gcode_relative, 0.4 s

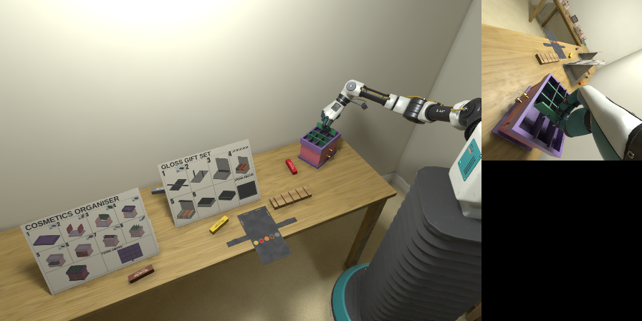R 466 -534 959, 23 -9 -97, 52 86 5, 0, tips 14 39 124, 24 52 125, 6 52 125, -10 43 55, -22 42 50. Base. Camera 567 835 1981, 19 -70 -69, -97 -24 -2

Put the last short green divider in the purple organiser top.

G91 G1 X0.8 Y-0.3 Z-6.0 A0.8 B1.5 C0.1 S0.0
